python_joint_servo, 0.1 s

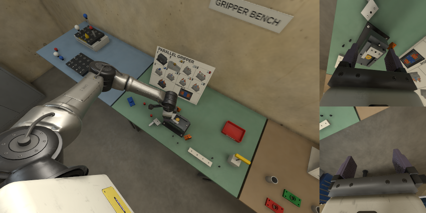R joints -31 104 7 120 88 -63 35, 368 -456 366, 0 0 -100, 0 -100 0, 94. L joints 55 43 -91 96 -120 68 1, 461 229 151, 0 0 -100, 84 54 0, 70. Torso joints 630. Base. Head 45 64. Camera 204 44 898, 31 31 -90, 71 -71 0
right.servo_j([-0.549, 1.808, 0.124, 2.098, 1.532, -1.092, 0.616])
right.gripper.move(0.094)
left.servo_j([0.957, 0.753, -1.589, 1.667, -2.087, 1.192, 0.019])
left.gripper.move(0.070)
torso.move(0.630)
base.move(0.000, 0.000, 0.000)
head.move(0.784, 1.119)

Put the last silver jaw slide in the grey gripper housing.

right.servo_j([-0.550, 1.809, 0.124, 2.098, 1.531, -1.092, 0.617])
left.servo_j([0.878, 0.813, -1.540, 1.723, -2.145, 1.192, 0.406])
base.move(0.000, 0.000, -0.001)
